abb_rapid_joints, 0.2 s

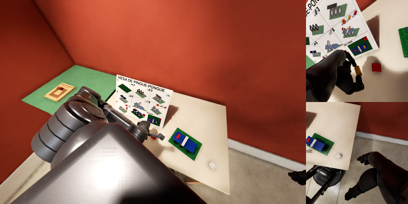R joints 67 80 -64 111 -80 84 -144, 332 -330 312, -57 29 -77, 82 8 -57, 96, tips 15 -12 123, 21 106 124, 4 106 125, -13 107 122, -28 104 102. L joints 23 58 -86 139 -4 -98 117, 211 235 88, -5 -3 -100, -84 -55 5, 16, tips 17 -25 107, 17 -67 108, 6 -45 62, -10 -43 56, -22 -42 51. Torso joints 398. Base. Head 40 52. Camera 47 47 723, 47 40 -79, 64 -77 0
T_ROB_R: MoveAbsJ [67.2,79.5,-64.5,110.5,-79.7,84.3,-143.5], vmax, fine, tool0;
T_ROB_R: g_MoveTo 96.0;
T_ROB_R: Set_thumb [15.0,-12.0,123.1];
T_ROB_R: Set_index [21.1,105.7,124.2];
T_ROB_R: Set_middle [4.0,106.3,125.3];
T_ROB_R: Set_ring [-12.5,106.7,121.6];
T_ROB_R: Set_little [-28.1,104.4,102.2];
T_ROB_L: MoveAbsJ [22.8,58.4,-85.9,139.1,-3.5,-98.3,116.8], vmax, fine, tool0;
T_ROB_L: g_MoveTo 15.9;
T_ROB_L: Set_thumb [17.3,-25.4,106.5];
T_ROB_L: Set_index [17.1,-67.5,107.8];
T_ROB_L: Set_middle [6.4,-45.2,62.4];
T_ROB_L: Set_ring [-10.5,-42.7,55.9];
T_ROB_L: Set_little [-22.1,-42.0,50.7];
Set_torso [397.9];
Set_base [0.0,0.0,0.0];
Set_head [39.9,52.0];

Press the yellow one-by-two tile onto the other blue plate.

T_ROB_L: MoveAbsJ [25.0,53.0,-85.8,137.8,-3.3,-99.7,111.6], vmax, fine, tool0;
T_ROB_L: g_MoveTo 0.8;
T_ROB_L: Set_thumb [17.3,-32.4,103.9];
T_ROB_L: Set_index [18.3,-59.3,104.5];
T_ROB_L: Set_ring [-10.2,-42.6,56.1];
T_ROB_L: Set_little [-21.7,-42.0,50.5];
Set_base [0.1,-0.1,0.0];
